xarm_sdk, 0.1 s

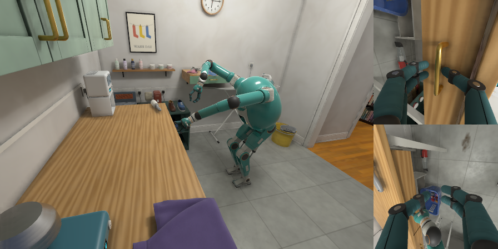R 566 -132 943, 43 10 -90, -90 -7 -43, 20, tips 0 -19 146, 12 18 147, -12 18 146. L 797 119 789, 88 -1 -48, 48 0 88, 24, tips 0 20 144, 12 -22 146, -12 -21 146. Base. Camera 1025 1296 1433, -25 -86 -44, -97 26 3
right.set_servo_cartesian([566.4, -132.0, 942.6, -154.2, 3.5, -83.7])
right.set_gripper_position(137)
right.move_thumb(0.0, -19.2, 145.7)
right.move_index(11.5, 18.5, 146.9)
right.move_middle(-11.5, 18.0, 146.4)
left.set_servo_cartesian([796.9, 119.3, 788.5, 118.5, 0.1, 89.5])
left.set_gripper_position(164)
left.move_thumb(0.0, 20.0, 143.9)
left.move_index(11.5, -21.5, 146.4)
left.move_middle(-11.5, -21.5, 146.4)
base.move(0.0, 0.0, 0.0)

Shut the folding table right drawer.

right.set_servo_cartesian([567.2, -132.0, 941.9, -154.3, 3.5, -83.7])
right.set_gripper_position(141)
right.move_thumb(0.0, -19.3, 145.7)
right.move_index(11.5, 18.5, 147.1)
right.move_middle(-11.5, 18.3, 146.5)
left.set_servo_cartesian([801.0, 120.0, 794.6, 118.1, 0.1, 89.6])
left.set_gripper_position(302)
left.move_thumb(0.0, 40.7, 148.6)
left.move_index(11.5, -21.7, 146.3)
left.move_middle(-11.5, -22.4, 146.3)
